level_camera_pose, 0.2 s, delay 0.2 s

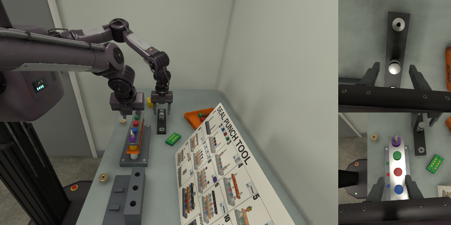R -135 368 557, -2 90 44, 100 -1 6, 45. L -24 491 783, 0 100 1, 100 0 3, 64. Base. Camera 1401, 2 53 85, 100 -3 0
R466592389498590544600499506045 L494623446500600501600500503064 B500500500

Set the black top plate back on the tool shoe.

R462589381498599515599500514051 L494634446500600500600500503024
